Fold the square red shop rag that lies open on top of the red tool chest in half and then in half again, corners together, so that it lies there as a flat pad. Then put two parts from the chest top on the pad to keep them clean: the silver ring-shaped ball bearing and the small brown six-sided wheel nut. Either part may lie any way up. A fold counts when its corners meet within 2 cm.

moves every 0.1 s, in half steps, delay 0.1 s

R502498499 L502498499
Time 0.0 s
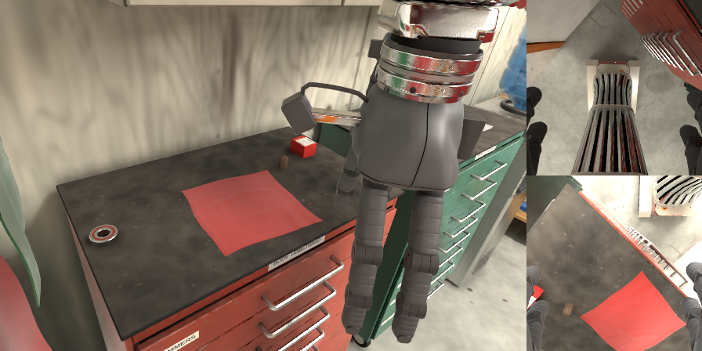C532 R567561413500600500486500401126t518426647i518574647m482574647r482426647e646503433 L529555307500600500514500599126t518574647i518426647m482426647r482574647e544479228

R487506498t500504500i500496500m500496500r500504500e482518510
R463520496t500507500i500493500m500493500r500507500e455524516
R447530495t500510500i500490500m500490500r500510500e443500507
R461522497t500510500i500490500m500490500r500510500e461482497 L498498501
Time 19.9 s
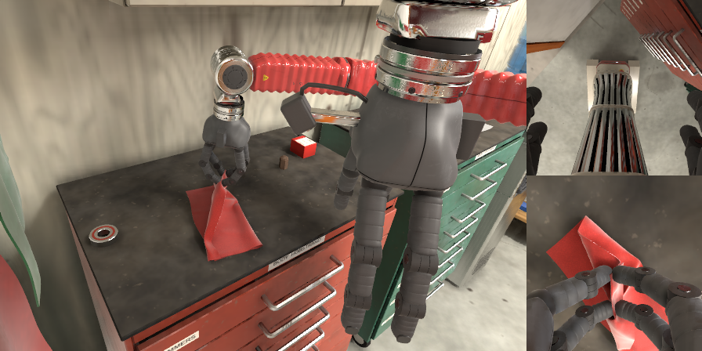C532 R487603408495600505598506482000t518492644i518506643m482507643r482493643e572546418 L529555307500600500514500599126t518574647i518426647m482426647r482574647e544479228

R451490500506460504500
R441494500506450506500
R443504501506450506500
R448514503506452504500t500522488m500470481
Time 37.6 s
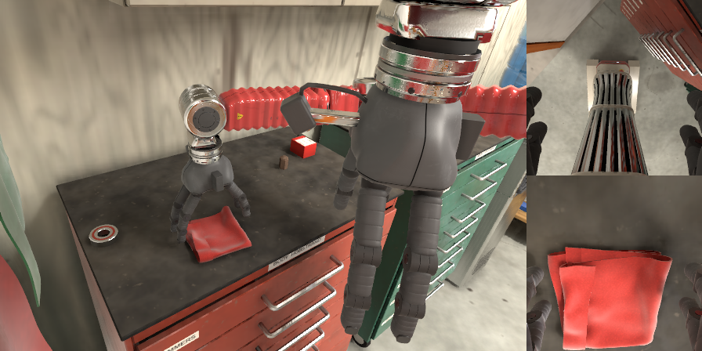C532 R483615386505600503584494553126t518428647i518572647m482572647r482428647e560554404 L529555307500600500514500599126t518574647i518426647m482426647r482574647e544479228

R499502498t500506502i500491503m500491503r500509503
R497496497t500517504i500475505m500475505r500525505
Rt500529504i500457503m500457503r500544503
R499500498t500531502i500454499m500454499r500548500
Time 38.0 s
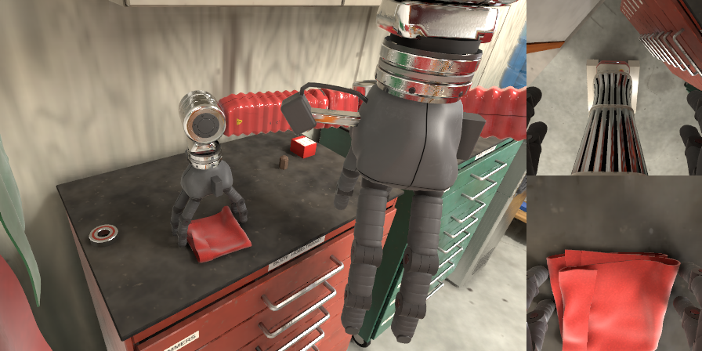C532 R483617386505600503584495553113t518434649i518563649m482563649r482434649e560555403 L529555307500600500514500599126t518574647i518426647m482426647r482574647e544479228

R500504500t500523498i500465495m500465495r500540496
R500504500t500518494i500472486m500472486r500534486
R500502500t500522491i500485490m500485490r500517489
Rt500512495i500500496m500500496r500501496
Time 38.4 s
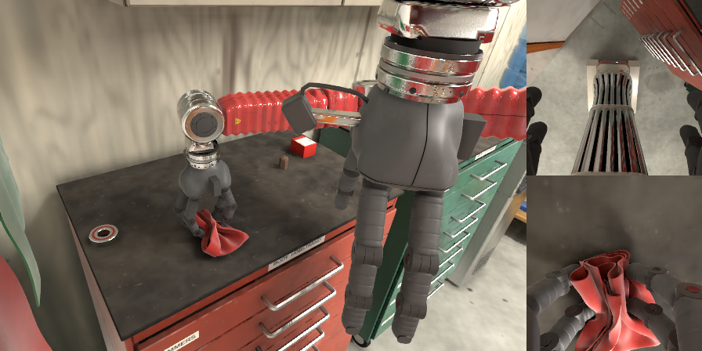C532 R482617386504600503584495553033t518467649i518515646m482515646r482483647e559555402 L529555307500600500514500599126t518574647i518426647m482426647r482574647e544479228

Rt500515497i500499502m500498501r500502501
Rt500506501i500502504m500500503r500499503
Rt500503502i500502503m500501503r500499503
Rr500497502
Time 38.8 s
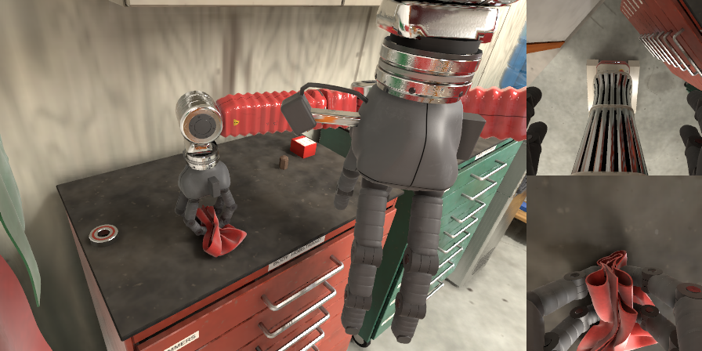C532 R482617386505600503584494553010t518485644i518511643m482511643r482488643e559555402 L529555307500600500514500599126t518574647i518426647m482426647r482574647e544479228

Ri500502501m500502501
Ri500501501m500502501r500498501
Ri500501501m500502501
Ri500502501m500502501r500498501
Rt500499501
hold
Rm500501501
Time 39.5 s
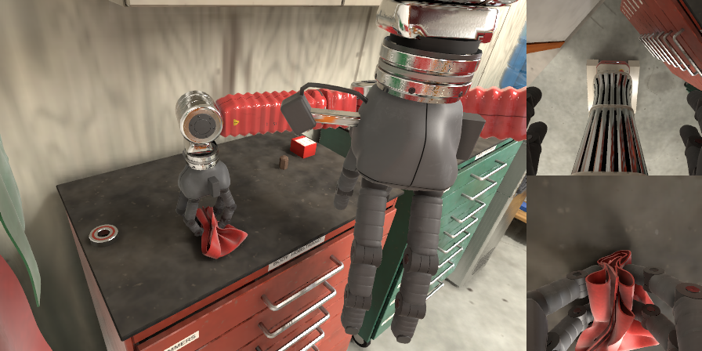C532 R482617386505600503584494553017t518483646i518515646m482515646r482484646e559554402 L529555307500600500514500599126t518574647i518426647m482426647r482574647e544479228

Rt500492503i500508503m500509503r500492503
Rt500470505i500532506m500532506r500469506
Rt500452502i500548503m500550502r500453503
Rt500450497i500550498m500549497r500451498
R502504499t500467494r500453492
